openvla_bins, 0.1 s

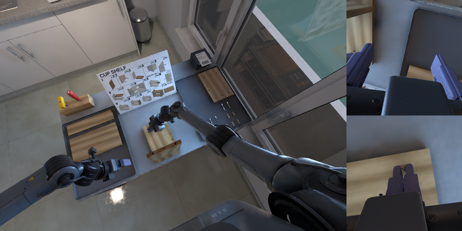R -145 91 937, -53 48 70, -40 -87 29, 6. L -258 244 706, 19 24 95, -90 43 7, 94. Base. Camera 958, 0 -33 -94

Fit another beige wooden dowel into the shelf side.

128 128 128 128 128 128 14 128 128 128 128 128 128 255 128 128 128
